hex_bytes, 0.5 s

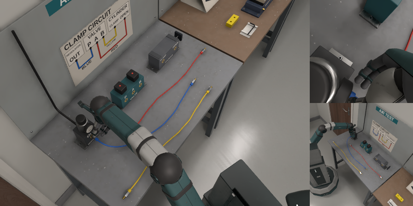R -255 1160 575, -46 80 -39, 50 59 63, 27, tips 15 26 124, 21 68 125, 4 68 125. Base. Camera 1238, -1 85 53, 100 1 0

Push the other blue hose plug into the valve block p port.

63D80F5CD7716FE441B7F800800800800800800800800800800800800
